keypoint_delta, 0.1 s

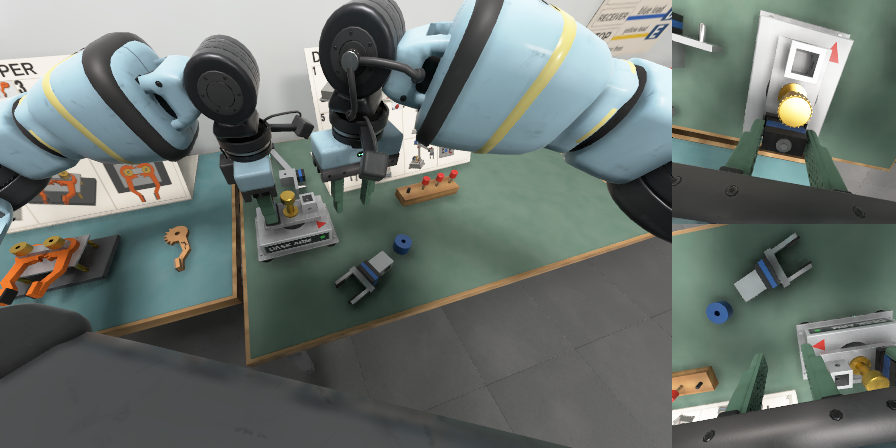R 27 272 264, 0 100 0, -94 0 -34, 38. L -123 306 281, 0 100 1, 28 1 -96, 43. Base. Head 11 52. Camera 398, 0 79 62, 100 0 0

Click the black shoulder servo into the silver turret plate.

R500501500 L501501500503500489496500512 B500500500 E499500
